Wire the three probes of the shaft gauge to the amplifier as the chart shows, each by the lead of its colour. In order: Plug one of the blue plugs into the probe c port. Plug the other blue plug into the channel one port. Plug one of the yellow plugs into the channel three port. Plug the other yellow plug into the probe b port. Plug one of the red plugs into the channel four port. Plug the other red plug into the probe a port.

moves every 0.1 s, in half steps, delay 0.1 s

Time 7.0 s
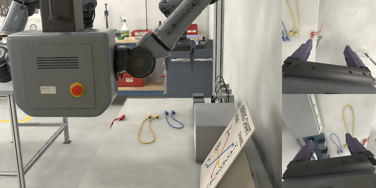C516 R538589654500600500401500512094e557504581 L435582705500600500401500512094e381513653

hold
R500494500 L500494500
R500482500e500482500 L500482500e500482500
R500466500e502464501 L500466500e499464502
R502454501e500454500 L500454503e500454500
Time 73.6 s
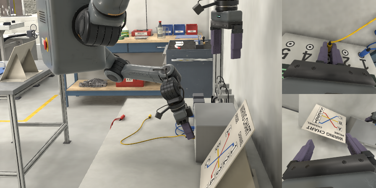C516 R561555536500600500464500593094e506470486 L547655625537593496511500599014e470592684

hold
L501502502
hold
hold
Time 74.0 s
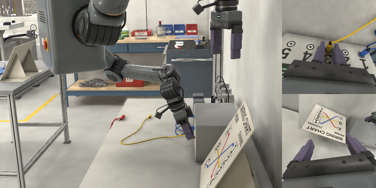C516 R561555536500600500464500593094e506470486 L547655625537593496511500599027e470592684

hold
Le491512493
L500498500e473532476
Le459546462
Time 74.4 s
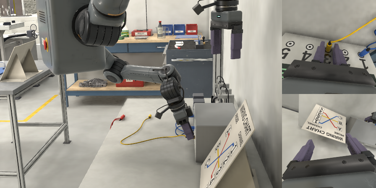C516 R561555537500600500464500593094e506470486 L547654625537593496511500599027e467596682

Le455546455
L500502500500500500500e456542453
Le458536454
Le459532456
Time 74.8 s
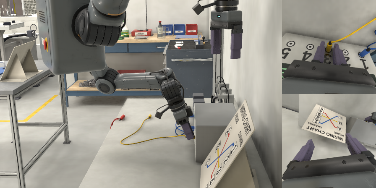C516 R561555536500600500464500593094e506470486 L547655625537593496512500599027e458605672

Le462528457
Le463524461
Le465518464
Le469514469
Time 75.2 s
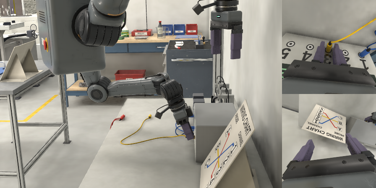C516 R561555536500600500464500593094e506470486 L547655625536593496511500599027e449610662

Le472512472
Le473512476
Le476508477
L500498500e479506480
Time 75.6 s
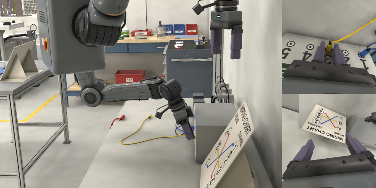C516 R561555536500600500464500593094e506470486 L547655625536593496511500599027e444613655

L496488500e483504485
L488476502
L481468505
L474466506
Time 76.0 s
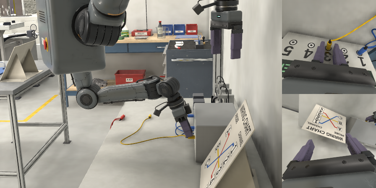C516 R561555536500600500464500593094e507470486 L544650625537593496512500599027e440614652

L467476515500498500500
L460490529500492500500
L455498543500488500500
L456498553500488500500
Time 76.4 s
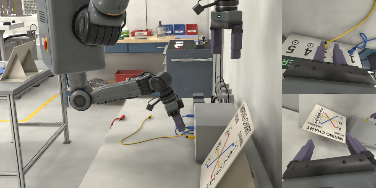C516 R561555536500600500464500593094e507470486 L536647631537593497506500600027e430615651

L459498561501490502500
L462498568501490502500
L467498569500488500500
L469498568502488499500
